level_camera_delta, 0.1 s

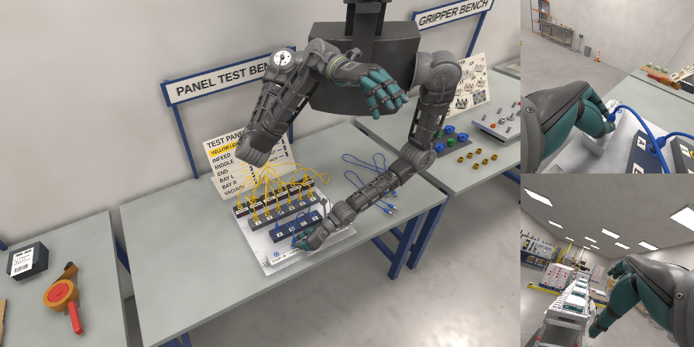R 243 371 586, 46 65 -61, 12 -72 -68, 96, tips 15 -12 123, 21 106 124, 4 106 125, -13 107 122. L 49 1037 710, -75 62 22, 33 6 94, 1, tips 17 -36 124, 16 -59 125, 7 -45 62, -10 -44 55. Base. Camera 1109, -6 68 73, 100 9 0

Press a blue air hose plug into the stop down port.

R501500500 L505511504495500501499t503469485i507533482m500500500r500500500 B500500500
